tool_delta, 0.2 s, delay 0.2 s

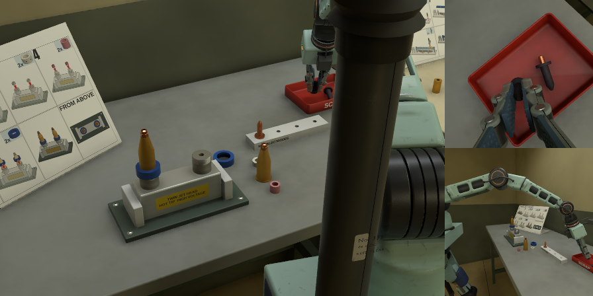R 221 720 1367, -1 88 47, 100 1 0, 11. Base. Camera 775, -1 55 83, 100 2 0

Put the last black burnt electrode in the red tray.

R492500514500500501523 B500500500
